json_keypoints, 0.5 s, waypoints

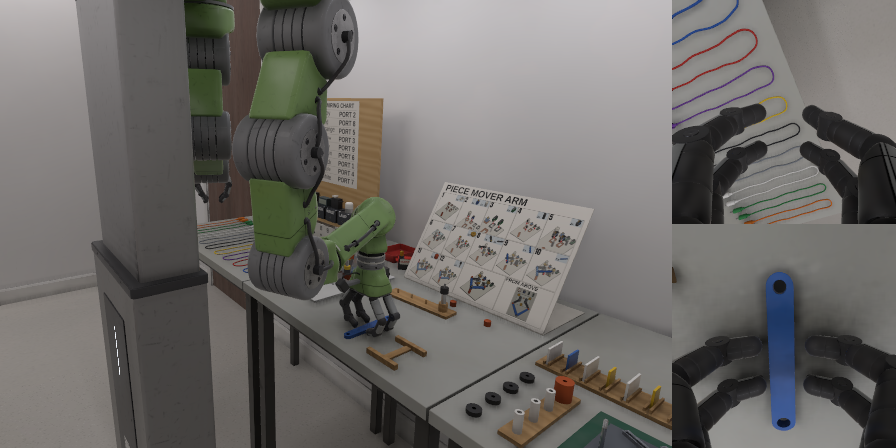R 311 -94 -1, 0 0 -100, -4 100 0, 32, tips 19 -24 131, 18 24 131, -18 24 131, -18 -23 131. L 236 550 195, 0 0 -100, -91 42 0, 30, tips 18 23 147, 18 -23 147, -18 -23 146, -18 23 147. Base. Camera -314 -778 480, 59 76 -25, 79 -61 2
{"right": {"points": [311.8, -93.6, 118.8, 312.5, -119.6, -1.1, 310.2, -68.2, -1.2], "thumb": [18.9, -23.7, 131.0], "index": [18.4, 23.8, 130.5], "middle": [-18.4, 23.6, 130.6], "ring": [-18.4, -23.0, 130.9]}, "left": {"points": [236.1, 550.0, 314.5, 213.4, 560.6, 194.6, 258.4, 539.5, 194.5], "thumb": [18.3, 22.6, 146.5], "index": [18.4, -23.1, 146.6], "middle": [-18.4, -22.8, 146.3], "ring": [-18.4, 23.0, 146.8]}, "base": [0.0, 0.0, 0.000]}

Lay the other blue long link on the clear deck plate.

{"right": {"points": [312.6, -94.3, 118.9, 313.5, -114.6, -1.1, 311.7, -74.0, -1.1], "thumb": [18.9, -17.7, 131.0], "index": [18.4, 18.8, 130.5], "middle": [-18.4, 18.6, 130.6], "ring": [-18.4, -18.0, 130.9]}, "left": {"points": [236.7, 550.9, 315.0, 214.2, 561.2, 195.0, 258.8, 539.6, 195.0], "index": [18.4, -23.2, 146.5], "middle": [-18.4, -22.9, 146.3], "ring": [-18.4, 22.2, 146.7]}, "base": [-0.7, -0.1, 0.000]}
